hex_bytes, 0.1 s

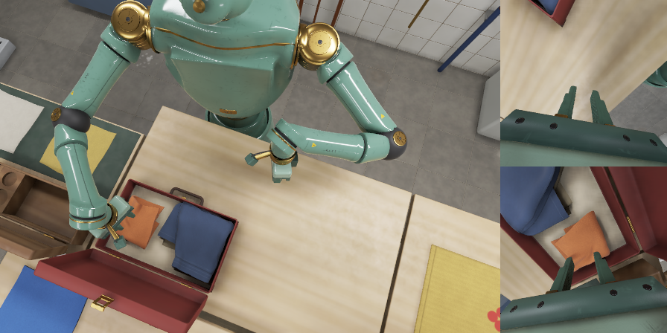R -369 940 117, 3 100 3, -65 4 -76, 38. L 82 905 251, -2 99 -17, -3 16 99, 28. Base. Camera 1060, 0 96 29, 100 0 0

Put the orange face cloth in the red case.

7EB7997D57D5806882A80800800800800800800BFA800800800
